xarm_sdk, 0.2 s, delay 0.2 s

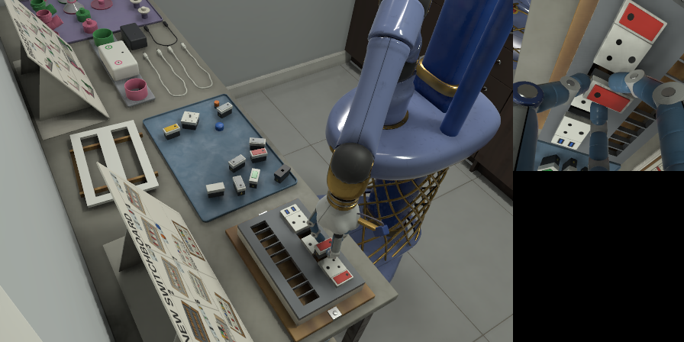R 447 297 97, -1 1 -100, 100 -4 -1, 22, tips 0 -17 146, 16 10 146, -17 10 146. Base. Camera 891 677 927, -36 -57 -74, -87 49 5
arm.set_servo_cartesian([447.5, 296.7, 96.8, -179.3, -0.4, 87.8])
arm.set_gripper_position(129)
arm.move_thumb(0.0, -17.3, 145.8)
arm.move_index(16.4, 10.0, 146.0)
arm.move_middle(-16.9, 10.3, 146.1)
base.move(0.0, 0.0, 0.0)

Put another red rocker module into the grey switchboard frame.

arm.set_servo_cartesian([446.7, 296.5, 92.0, -179.3, -0.4, 87.8])
arm.set_gripper_position(39)
arm.move_thumb(0.0, -12.4, 143.0)
arm.move_index(7.2, 6.0, 142.1)
arm.move_middle(-6.1, 6.2, 141.2)
